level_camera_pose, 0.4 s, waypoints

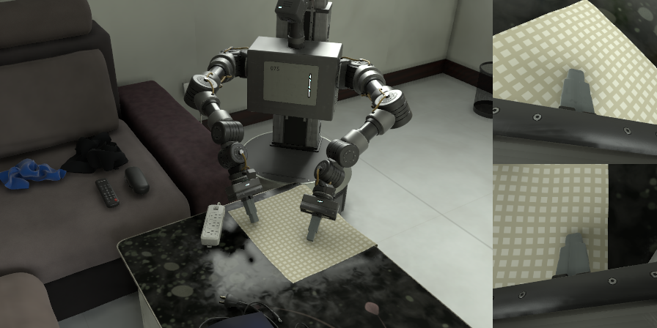R 26 1009 1281, 33 76 -56, -74 -16 -65, 0. L 195 1010 1196, -32 58 -75, -94 -7 34, 0. Camera 1026, 0 53 85, 100 0 0
R506752570533576444426484435000 L549752549468558425406493534000

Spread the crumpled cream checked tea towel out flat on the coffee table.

R506753570532577444426484435000 L549754549468559426406493534000
